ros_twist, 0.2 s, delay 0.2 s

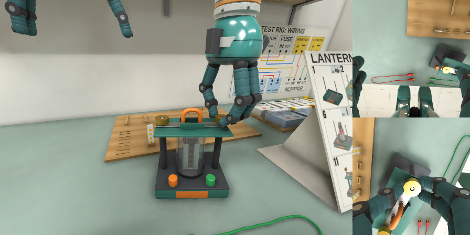R 406 -172 978, 0 0 -100, -96 -26 0, 20, tips 0 -19 145, 12 18 147, -12 17 147. L 504 55 1121, 0 0 -100, 0 -100 0, 126, tips 0 75 145, 12 -74 147, -12 -74 147. Base. Head -16 24. Camera 197 -25 1078, 88 -25 -41, -27 -96 0

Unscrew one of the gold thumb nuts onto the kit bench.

right_twist: {linear: {x: -0.004, y: -0.004, z: 0.024}, angular: {x: 0.00, y: 0.00, z: -2.28}}
right_gripper: {position: 0.029}
right_thumb: {thumb_x: 0.000, thumb_y: -0.005, thumb_z: 0.000}
right_index: {index_x: 0.000, index_y: -0.005, index_z: 0.000}
right_middle: {middle_x: 0.000, middle_y: 0.000, middle_z: 0.000}
left_twist: {linear: {x: 0.000, y: 0.000, z: 0.000}, angular: {x: 0.00, y: 0.00, z: 0.00}}
left_gripper: {position: 0.126}
left_thumb: {thumb_x: 0.000, thumb_y: 0.000, thumb_z: 0.000}
left_index: {index_x: 0.000, index_y: 0.000, index_z: 0.000}
left_middle: {middle_x: 0.000, middle_y: 0.000, middle_z: 0.000}
cmd_vel: {linear: {x: 0.000, y: 0.000}, angular: {z: 0.00}}
head: {pan: 0.00, tilt: 0.00}
